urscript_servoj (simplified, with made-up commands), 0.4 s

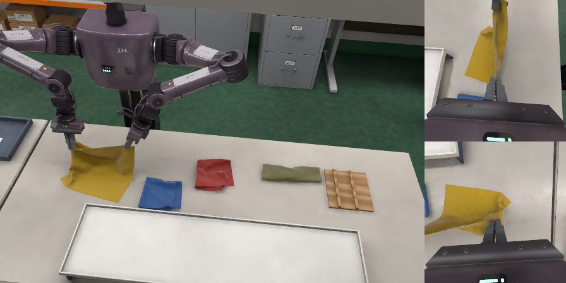R joints 119 42 -124 137 -65 -7 -2, 368 -154 961, 21 0 -98, 1 -100 0, 3. L joints 114 55 -124 137 -42 -1 -103, 349 69 974, 10 -47 -88, -99 -1 -11, 2. Torso joints 752. Base. Camera 1401 468 2130, -69 -4 -72, -9 100 3
right: servoj([2.0766, 0.7367, -2.1623, 2.3844, -1.1403, -0.1291, -0.0298])
right: rq_move(249)
left: servoj([1.9870, 0.9608, -2.1581, 2.3964, -0.7363, -0.0159, -1.8018])
left: rq_move(251)
set_torso([0.752])
set_base([0.000, 0.000, 0.0000])

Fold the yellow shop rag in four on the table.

right: servoj([1.9983, 0.7336, -2.1800, 2.4173, -1.1312, -0.1777, -0.0033])
right: rq_move(246)
left: servoj([1.8655, 0.9862, -2.1424, 2.4425, -0.7386, -0.1060, -1.8226])
left: rq_move(255)
set_torso([0.751])
set_base([0.000, 0.000, -0.0004])
